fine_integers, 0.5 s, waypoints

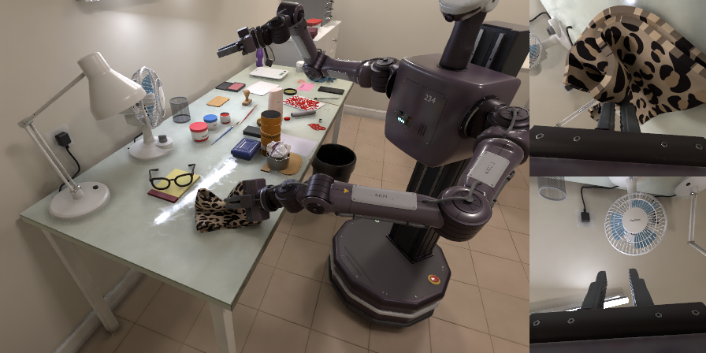R 616 -447 355, 87 -35 -34, 37 93 0, 30. L 734 -19 57, 61 -65 -45, 12 65 -75, 6. Camera 878 604 631, -30 -74 -60, -93 37 1
61598,-44733,35524,3666,18905,-2533,3032,73364,-1884,5671,-2201,22302,-10840,648

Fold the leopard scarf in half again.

61603,-44753,35507,3669,18904,-2536,3032,73751,-357,4030,-1711,22747,-10124,573
